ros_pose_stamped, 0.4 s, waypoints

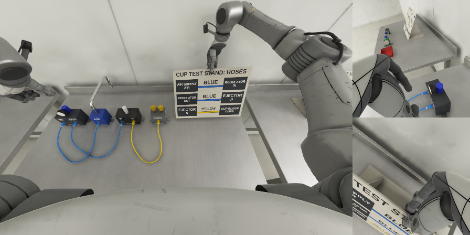R 693 -201 1124, -58 0 -82, 82 1 -58, 0, tips 17 41 134, 25 54 136, 9 54 134, -12 52 131. L 475 518 1171, 35 3 -94, 10 -100 0, 15, tips 16 -29 122, 18 -72 124, 7 -47 80, -11 -43 71. Base. Camera 128 0 1507, 57 -1 -82, -2 -100 0
right_pose: {position: {x: 0.6929, y: -0.2007, z: 1.1236}, orientation: {x: -0.671, y: -0.677, z: 0.213, w: 0.214}}
right_gripper: {position: 0.0000}
right_thumb: {thumb_x: 0.0170, thumb_y: 0.0412, thumb_z: 0.1341}
right_index: {index_x: 0.0248, index_y: 0.0542, index_z: 0.1357}
right_middle: {middle_x: 0.0091, middle_y: 0.0542, middle_z: 0.1336}
right_ring: {ring_x: -0.0120, ring_y: 0.0522, ring_z: 0.1309}
left_pose: {position: {x: 0.4754, y: 0.5183, z: 1.1710}, orientation: {x: -0.983, y: -0.048, z: -0.178, w: 0.007}}
left_gripper: {position: 0.0147}
left_thumb: {thumb_x: 0.0161, thumb_y: -0.0286, thumb_z: 0.1221}
left_index: {index_x: 0.0177, index_y: -0.0724, index_z: 0.1236}
left_middle: {middle_x: 0.0072, middle_y: -0.0466, middle_z: 0.0796}
left_ring: {ring_x: -0.0106, ring_y: -0.0435, ring_z: 0.0713}
base: {forward: 0.0000, left: 0.0000, turn_left: 0.000}

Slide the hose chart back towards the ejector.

right_pose: {position: {x: 0.6593, y: -0.2000, z: 1.1548}, orientation: {x: -0.670, y: -0.676, z: 0.217, w: 0.217}}
right_thumb: {thumb_x: 0.0241, thumb_y: 0.0889, thumb_z: 0.1040}
right_index: {index_x: 0.0171, index_y: 0.0244, index_z: 0.1184}
right_middle: {middle_x: 0.0054, middle_y: 0.0449, middle_z: 0.1281}
right_ring: {ring_x: -0.0111, ring_y: 0.0451, ring_z: 0.1272}
left_pose: {position: {x: 0.4753, y: 0.5178, z: 1.1713}, orientation: {x: -0.983, y: -0.046, z: -0.180, w: 0.011}}
left_gripper: {position: 0.0154}
left_thumb: {thumb_x: 0.0164, thumb_y: -0.0283, thumb_z: 0.1220}
left_index: {index_x: 0.0177, index_y: -0.0723, index_z: 0.1236}
left_middle: {middle_x: 0.0072, middle_y: -0.0467, middle_z: 0.0797}
left_ring: {ring_x: -0.0106, ring_y: -0.0435, ring_z: 0.0714}
base: {forward: 0.0002, left: -0.0002, turn_left: 0.000}
